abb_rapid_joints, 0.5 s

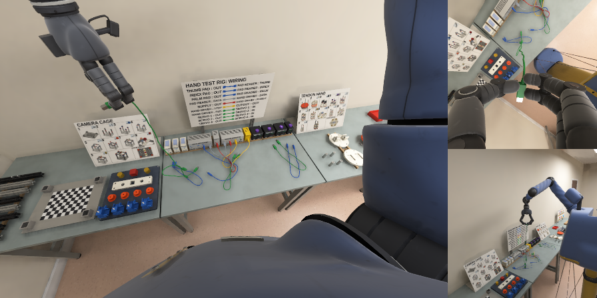R joints 138 5 -101 110 -65 42 -19, 523 187 639, -1 0 -100, -77 -64 0, 7, tips 0 -17 158, 15 11 160, -15 14 160. Torso joints 866. Base. Head -12 52. Camera 130 -18 874, 60 -13 -79, -21 -98 0
MoveAbsJ [137.6,5.1,-100.6,110.4,-65.0,42.0,-19.4], vmax, fine, tool0;
g_MoveTo 6.5;
Set_thumb [0.0,-16.5,158.1];
Set_index [15.2,10.7,160.2];
Set_middle [-15.2,14.3,159.9];
Set_torso [865.8];
Set_base [0.0,0.0,0.0];
Set_head [-11.9,52.0];

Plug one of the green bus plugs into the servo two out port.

MoveAbsJ [137.5,5.2,-100.5,110.4,-65.2,42.0,-18.6], vmax, fine, tool0;
g_MoveTo 0.0;
Set_thumb [0.0,-11.4,155.5];
Set_index [15.2,6.8,157.6];
Set_middle [-15.2,9.7,157.8];
